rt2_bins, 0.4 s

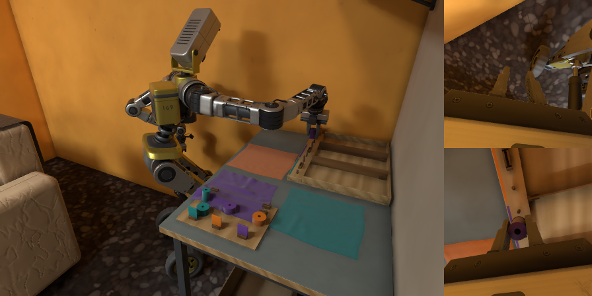R 539 -322 836, 19 17 -97, 66 -75 0, 27. L 30 288 510, -8 14 -99, 11 -98 -15, 30. Base. Camera -246 -1251 1321, 31 84 -44, 94 -35 -1

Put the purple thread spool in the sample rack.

0 140 137 121 128 128 128 206 128 128 128 128 128 128 185 128 128 128
